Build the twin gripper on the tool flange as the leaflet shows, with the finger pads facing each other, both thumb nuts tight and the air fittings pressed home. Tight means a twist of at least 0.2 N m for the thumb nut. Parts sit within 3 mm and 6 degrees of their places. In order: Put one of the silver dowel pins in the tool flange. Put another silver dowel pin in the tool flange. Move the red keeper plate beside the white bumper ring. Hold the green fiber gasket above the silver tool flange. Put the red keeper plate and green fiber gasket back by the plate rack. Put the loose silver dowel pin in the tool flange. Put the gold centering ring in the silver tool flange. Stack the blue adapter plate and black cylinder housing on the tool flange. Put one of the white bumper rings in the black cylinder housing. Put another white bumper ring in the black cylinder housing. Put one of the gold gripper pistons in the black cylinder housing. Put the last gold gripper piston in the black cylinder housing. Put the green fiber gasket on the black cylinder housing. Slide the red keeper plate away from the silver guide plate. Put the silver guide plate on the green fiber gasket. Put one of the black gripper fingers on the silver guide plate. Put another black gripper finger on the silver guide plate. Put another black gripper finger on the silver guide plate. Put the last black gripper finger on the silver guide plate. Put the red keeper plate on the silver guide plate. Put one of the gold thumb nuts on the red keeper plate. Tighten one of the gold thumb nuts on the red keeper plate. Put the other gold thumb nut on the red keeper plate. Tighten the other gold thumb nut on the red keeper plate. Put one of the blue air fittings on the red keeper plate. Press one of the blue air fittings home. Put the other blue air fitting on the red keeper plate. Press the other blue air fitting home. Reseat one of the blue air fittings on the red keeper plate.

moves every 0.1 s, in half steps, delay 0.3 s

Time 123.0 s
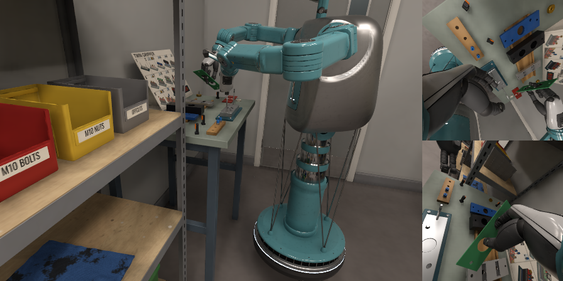C522 R503549571500600500426500432004t515533624i516561625m506544574e559493649 L519539526508500600500400500040t515481624i524426625m506426625e559511420

R524494491500472500500
R524494491499474498500e501496502
R522494491499474498500
R521492492500472500500
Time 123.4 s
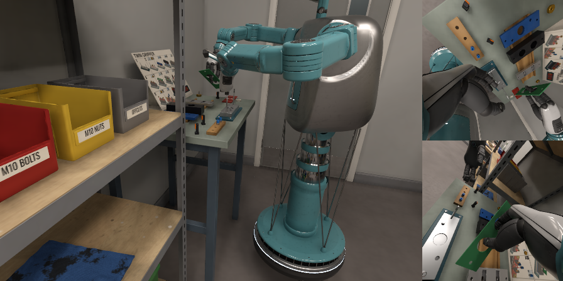C522 R508548569499600500443500418004t515533624i515561625m506544574e560494650 L519539526508500600500400500040t515481624i524426625m506426625e559511420

R523492493500472500500
R524492491500472500500
R522494491502472499500
R522494491501474497500
